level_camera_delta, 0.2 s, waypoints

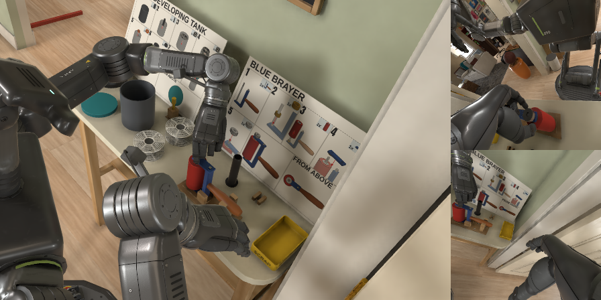R 47 579 326, 0 100 0, 90 0 44, 96, tips 15 -12 123, 21 106 124, 4 106 125, -13 107 122, -28 104 102. L 41 737 687, 0 100 0, 16 0 99, 21, tips 15 -22 124, 15 -72 126, 6 -43 73, -10 -40 64, -22 -39 56. Base. Camera 887, 11 72 69, 99 -15 0

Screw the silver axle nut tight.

R499500501499500500500t500500500i500500500m500500500r500500500 L500500500500439500499t500500500i500500500m499500501r500500502l500500502 B500501500
